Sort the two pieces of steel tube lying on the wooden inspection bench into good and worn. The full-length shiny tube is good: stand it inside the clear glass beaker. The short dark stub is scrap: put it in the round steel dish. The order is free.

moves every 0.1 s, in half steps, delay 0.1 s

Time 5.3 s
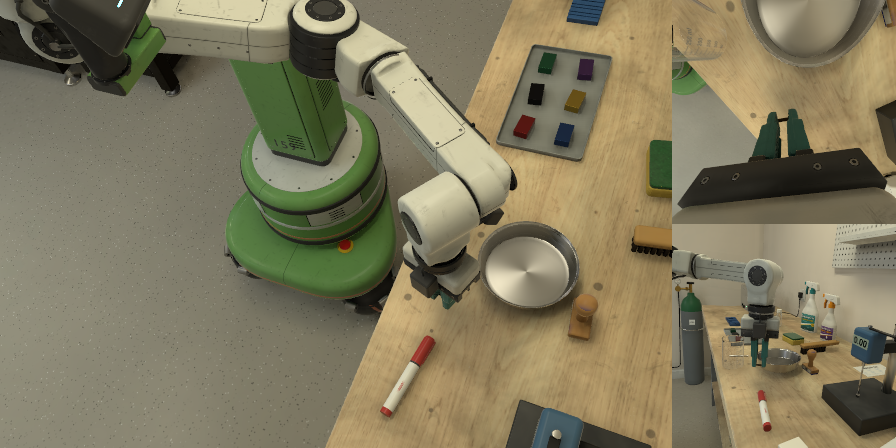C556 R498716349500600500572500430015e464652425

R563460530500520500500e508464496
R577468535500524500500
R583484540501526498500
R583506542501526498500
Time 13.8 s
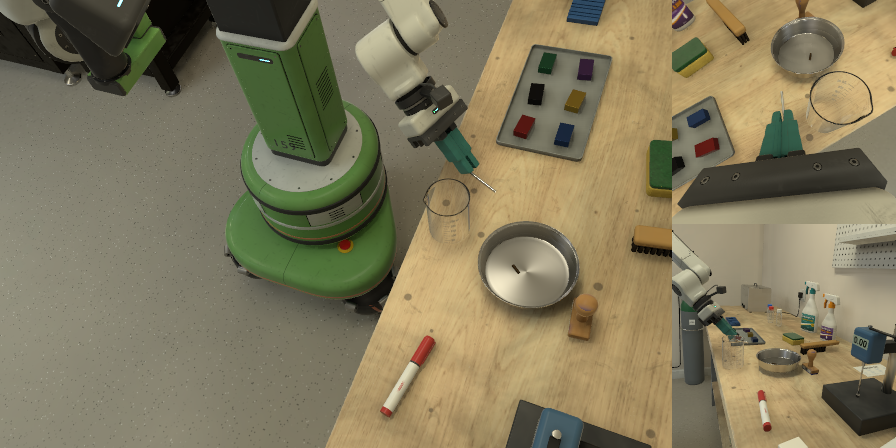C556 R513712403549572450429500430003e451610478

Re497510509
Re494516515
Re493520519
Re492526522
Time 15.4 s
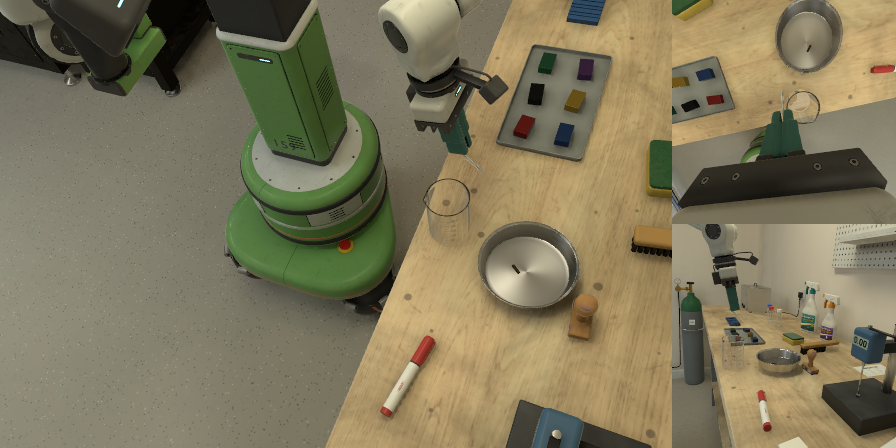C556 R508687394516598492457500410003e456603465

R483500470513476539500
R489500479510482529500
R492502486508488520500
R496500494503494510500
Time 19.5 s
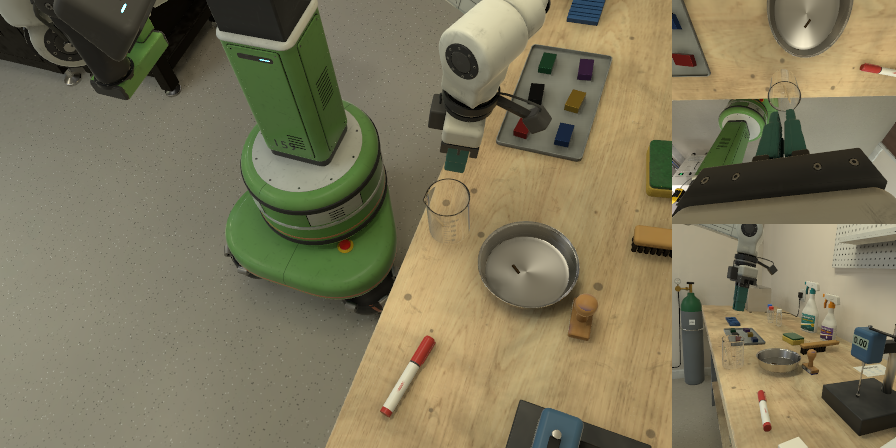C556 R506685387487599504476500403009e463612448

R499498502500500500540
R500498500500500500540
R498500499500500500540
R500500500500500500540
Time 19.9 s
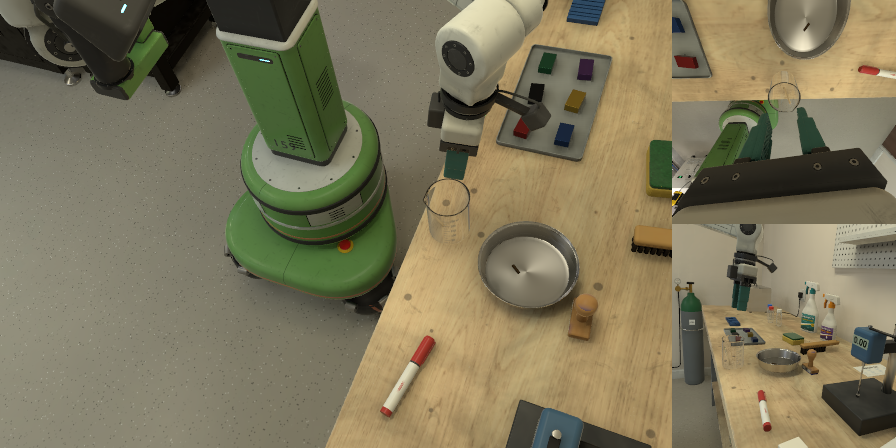C556 R506685387488599503476500403041e462611448

R500500500500500500540
R500500500500500500539
hold
hold
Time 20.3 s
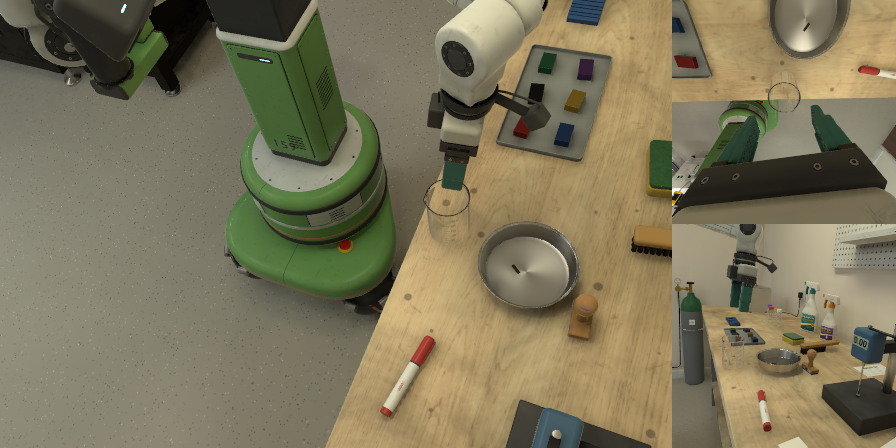C556 R506685387488599503476500403077e462611449

hold
hold
hold
hold
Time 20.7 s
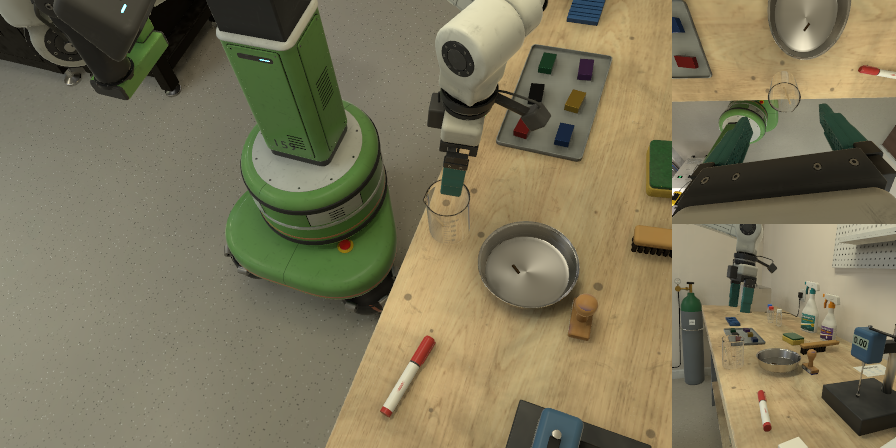C556 R506685387488599503476500403094e462611449

hold
hold
hold
hold
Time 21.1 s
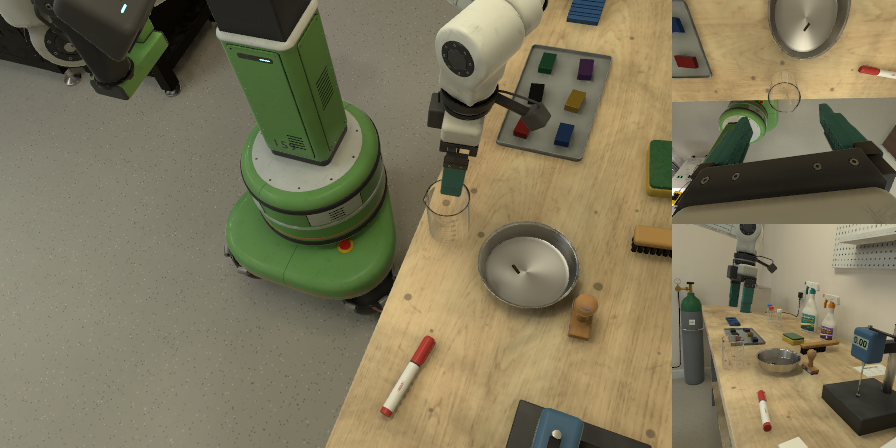C556 R506685387488599503476500403094e462611449

hold
hold
hold
hold
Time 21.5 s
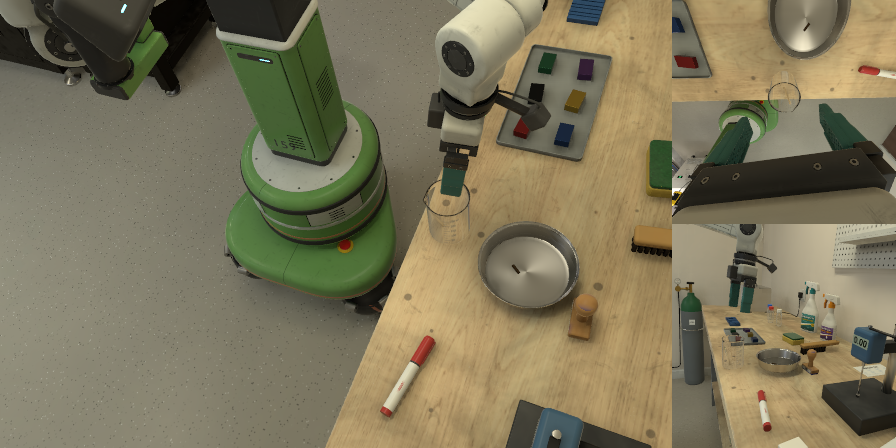C556 R506685387488599503476500403094e462611449

done
